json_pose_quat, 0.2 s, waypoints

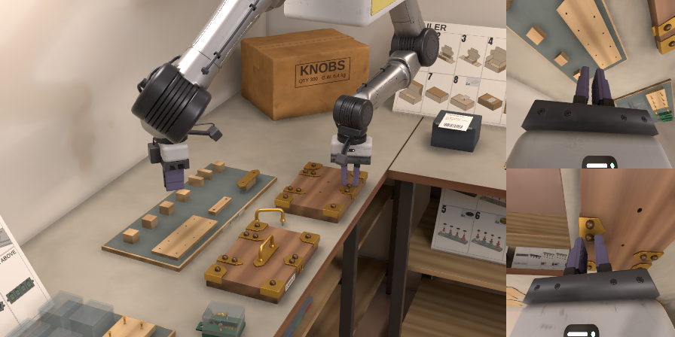R 8 -77 855, 0 -2 -100, 95 31 -1, 16. L 270 297 949, 0 0 -100, -71 71 0, 9. Base. Camera -539 1464 1648, 42 -80 -43, -89 -46 -1
{"right": {"position": [0.008, -0.077, 0.855], "rotation": [0.004, 0.588, 0.809, -0.007], "gripper": 0.016}, "left": {"position": [0.270, 0.297, 0.949], "rotation": [0.001, 0.383, -0.924, 0.000], "gripper": 0.009}, "base": [0.000, 0.000, 0.000]}

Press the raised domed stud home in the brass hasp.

{"right": {"position": [0.009, -0.077, 0.858], "rotation": [0.001, 0.588, 0.809, -0.001]}, "left": {"gripper": 0.010}, "base": [0.000, 0.000, -0.001]}
